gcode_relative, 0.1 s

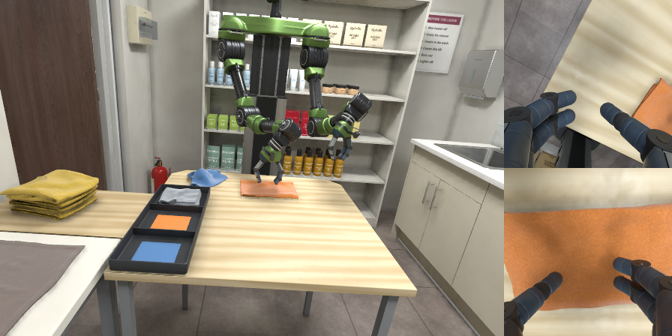R 582 -3 51, 1 -1 -100, -11 99 -1, 55, tips 0 -37 145, 12 36 147, -12 36 147. L 561 287 173, 1 0 -100, 43 -90 0, 26, tips 0 22 146, 12 -21 147, -12 -21 146. Base. Camera 1779 -117 534, -94 3 -34, 1 100 8

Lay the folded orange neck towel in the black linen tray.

T2 G91 G1 X0.0 Y0.0 Z0.0 A0.0 B0.0 C0.0 S26.1
